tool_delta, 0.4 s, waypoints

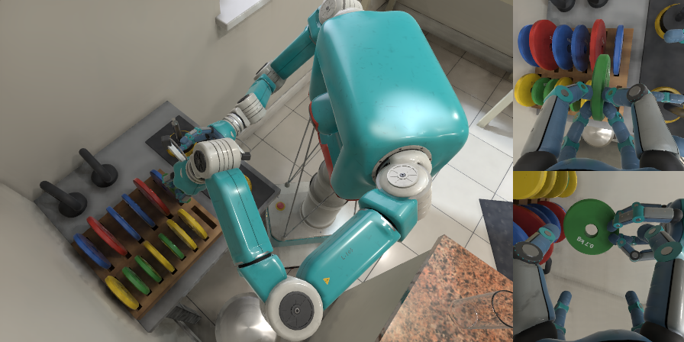R -144 696 407, -66 0 -75, -26 -94 23, 112, tips 0 -63 124, 62 0 123, 0 62 123, -62 0 123. L -173 681 323, -51 85 14, -7 -20 98, 12, tips 0 12 120, 13 0 122, 0 -14 122, -13 0 121. Base. Camera 1670, 2 88 47, 100 -2 0

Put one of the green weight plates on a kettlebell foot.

R501501500500500500501t500500500i500500500m500500500r500500500 L525511492500501500488t500483489i472500478m500530477r528500479 B500500500
